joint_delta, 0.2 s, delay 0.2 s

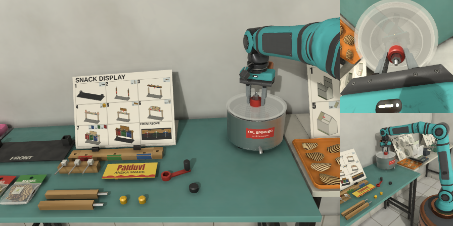R joints 12 9 93 0 78 37, 736 -142 161, 0 0 -100, 75 66 0, 41. Camera -40 381 641, 85 -21 -48, -30 -95 -11

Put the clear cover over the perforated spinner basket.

R500501506500492500490
